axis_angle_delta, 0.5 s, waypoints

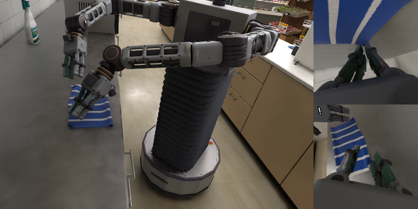R 617 -352 925, 52 48 -70, 27 -88 -40, 42. L 762 -144 902, 75 -3 -66, 4 100 0, 9. Camera 1114 354 1346, -73 -41 -55, -56 82 13

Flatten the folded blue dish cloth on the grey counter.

right position: 0.5 -0.2 0.7; rotation: -0.89 -0.33 0.32 8.9
left position: 3.3 0.1 -1.5; rotation: 0.85 0.22 0.48 0.1; gripper: 0.9
